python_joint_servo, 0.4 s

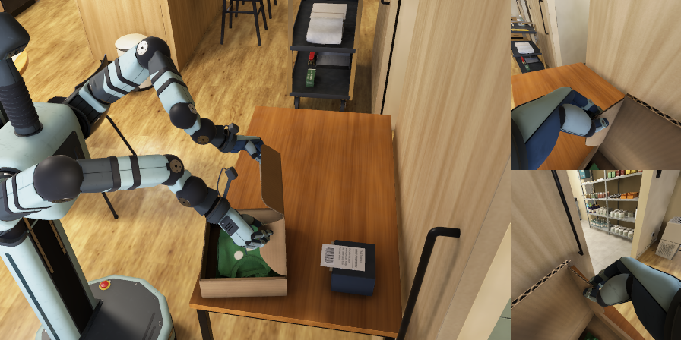R joints 129 13 44 86 47 13 66, 687 -117 1048, 64 50 -59, 48 -85 -20, 0, tips 13 31 104, 17 43 106, 4 43 105, -11 42 103. L joints 129 12 51 94 66 19 82, 646 136 1047, 73 -34 -59, -31 -94 16, 0, tips 13 -31 104, 18 -42 105, 3 -42 105, -11 -42 102. Torso joints 692. Base. Camera 834 -841 1869, -17 74 -65, 98 19 -4
right.servo_j([2.248, 0.226, 0.772, 1.502, 0.815, 0.234, 1.160])
right.gripper.move(0.000)
right.move_thumb(0.013, 0.031, 0.104)
right.move_index(0.017, 0.043, 0.106)
right.move_middle(0.004, 0.043, 0.105)
right.move_ring(-0.011, 0.042, 0.103)
left.servo_j([2.251, 0.217, 0.893, 1.640, 1.159, 0.333, 1.423])
left.gripper.move(0.000)
left.move_thumb(0.013, -0.031, 0.104)
left.move_index(0.018, -0.042, 0.105)
left.move_middle(0.003, -0.042, 0.105)
left.move_ring(-0.011, -0.042, 0.102)
torso.move(0.692)
base.move(0.000, 0.000, 0.000)

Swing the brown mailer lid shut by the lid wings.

right.servo_j([2.241, 0.182, 0.810, 1.501, 0.908, 0.237, 1.305])
right.move_thumb(0.014, 0.047, 0.098)
right.move_index(0.016, 0.033, 0.102)
right.move_middle(0.003, 0.040, 0.103)
right.move_ring(-0.010, 0.038, 0.102)
left.servo_j([2.234, 0.210, 0.906, 1.607, 1.163, 0.321, 1.474])
left.move_thumb(0.016, -0.046, 0.098)
left.move_index(0.017, -0.033, 0.102)
left.move_middle(0.003, -0.039, 0.103)
left.move_ring(-0.010, -0.040, 0.101)
